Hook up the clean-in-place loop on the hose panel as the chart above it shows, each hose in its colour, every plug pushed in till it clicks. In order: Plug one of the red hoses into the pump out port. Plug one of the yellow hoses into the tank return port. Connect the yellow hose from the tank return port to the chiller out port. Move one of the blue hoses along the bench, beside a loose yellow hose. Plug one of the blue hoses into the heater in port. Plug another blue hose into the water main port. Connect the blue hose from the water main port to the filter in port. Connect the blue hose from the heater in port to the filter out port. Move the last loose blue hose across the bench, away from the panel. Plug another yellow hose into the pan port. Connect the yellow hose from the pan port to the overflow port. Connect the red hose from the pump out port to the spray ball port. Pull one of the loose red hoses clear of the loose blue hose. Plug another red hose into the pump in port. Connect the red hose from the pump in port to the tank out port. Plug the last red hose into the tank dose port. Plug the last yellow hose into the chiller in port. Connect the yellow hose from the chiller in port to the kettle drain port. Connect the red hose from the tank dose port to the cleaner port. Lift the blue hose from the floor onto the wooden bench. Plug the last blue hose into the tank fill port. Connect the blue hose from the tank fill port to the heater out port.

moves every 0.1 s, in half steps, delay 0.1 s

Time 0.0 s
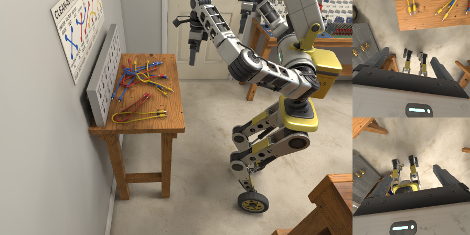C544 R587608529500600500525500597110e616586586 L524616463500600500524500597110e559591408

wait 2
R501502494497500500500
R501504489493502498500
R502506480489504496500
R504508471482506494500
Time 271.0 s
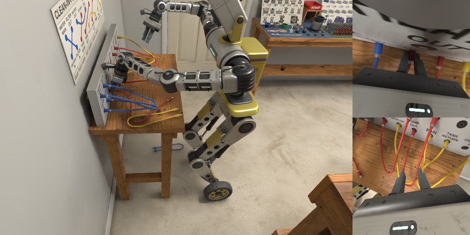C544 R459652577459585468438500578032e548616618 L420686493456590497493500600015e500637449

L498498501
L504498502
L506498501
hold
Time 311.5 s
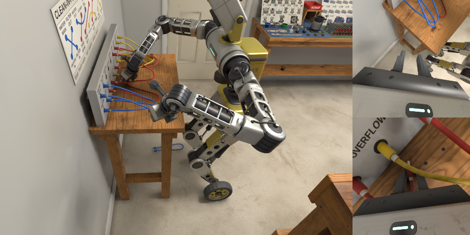C544 R429700534456586527552500586026e488625576 L488646402469583547583500556030e573622360

hold
hold
hold
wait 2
R508482494
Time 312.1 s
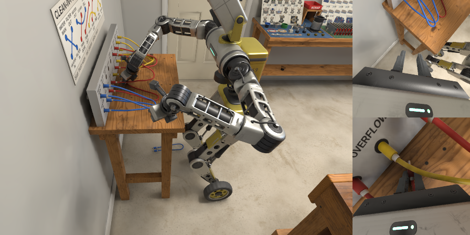C544 R429701533456586527552500586016e487625575 L488646402469583547583500556030e573622360

R514460486
R514444483500498500500
R514440483500494500500
R512440480500484500500e505468509
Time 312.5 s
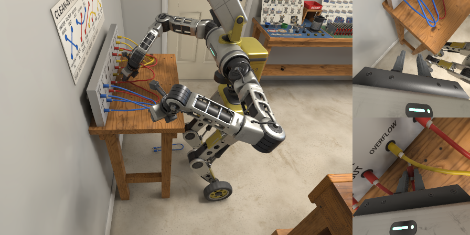C544 R432690530456586525550500587016e488621577 L488646401469583547583500556030e573622360

R510442474500474500500e506462511
R509440470500468500500
R506436466500464500500
R501426458500454500500
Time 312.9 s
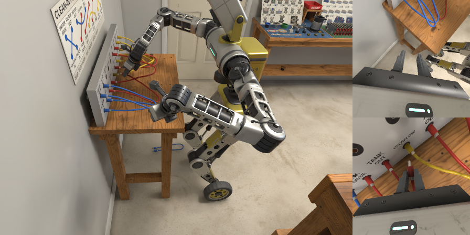C544 R434677524451586515529500596016e490614580 L488646402469583547583500556030e573622360

R493420451498448501500
R486436457498454501500
R479460468500466500500
R479482481500482500500
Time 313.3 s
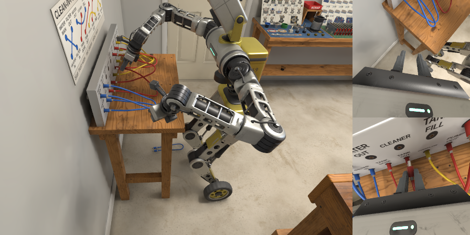C544 R431664515448585498496500600016e491609581 L488646402469583547583500556030e573622360

R485496491
R489500499
R490500500500500500500
R493500501
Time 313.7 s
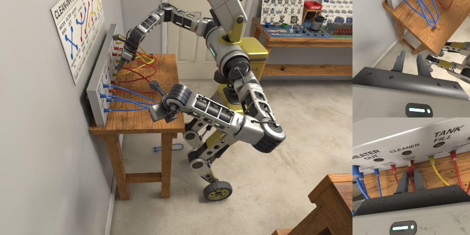C544 R428663514448585496494500600016e490609580 L488646402469583547583500556030e573622360

R496502501
R497500500
hold
hold
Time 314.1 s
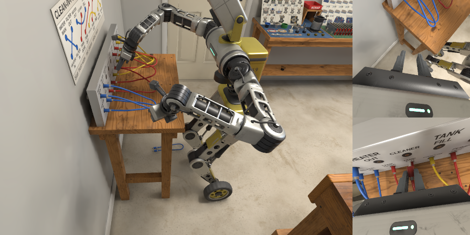C544 R427663514448585496494500600016e490610579 L488646401469583547583500556030e573622360

hold
R492502499
R486504496500500497500
R486502496e494494487
R487498497
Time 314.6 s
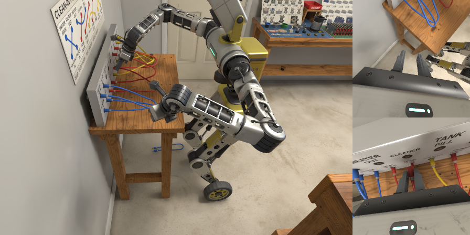C544 R425664513449586496494500600016e489609577 L488646402469583547583500556030e573622360

R490498500
R492502499
R489502499
R486502499
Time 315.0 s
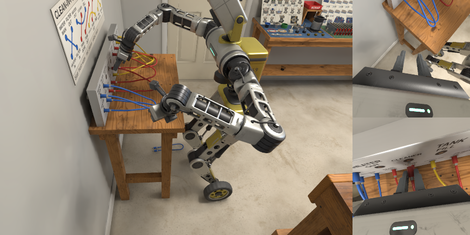C544 R423664513449586496494500600016e488609576 L488646402469583547583500556030e573622360

R483500498
R482500500
R480500498
R482500500
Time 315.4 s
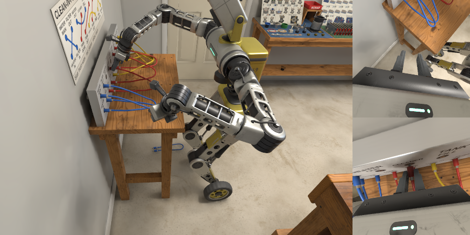C544 R421664513450586497494500600016e488610575 L489646402468583547583500556030e573622360

hold
hold
hold
R492500499
